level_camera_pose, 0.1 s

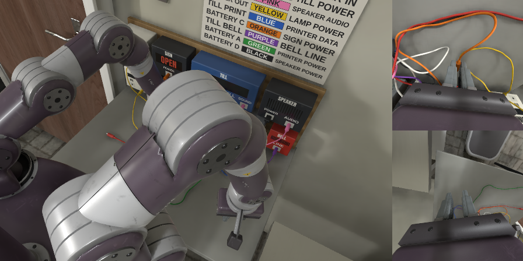R 132 689 293, 1 99 14, -100 0 6, 24. L -51 835 682, 11 97 21, -88 0 47, 11. Base. Camera 896, 5 78 63, 100 -6 0
R533672323501599514400500506024 L487709421511597521412500547011 B500500500

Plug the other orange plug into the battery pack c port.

L489708422512596526412498547000
